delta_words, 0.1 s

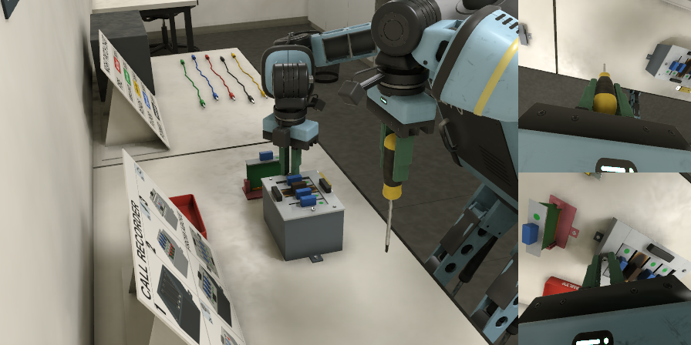R 47 585 1077, -1 100 1, 82 1 -57, 15. L 183 390 721, 0 100 0, -26 0 97, 29. Base. Camera 702, -2 48 88, 100 4 0

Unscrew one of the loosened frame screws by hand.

R right 0 close 3 L right 0 close 29 B500500500
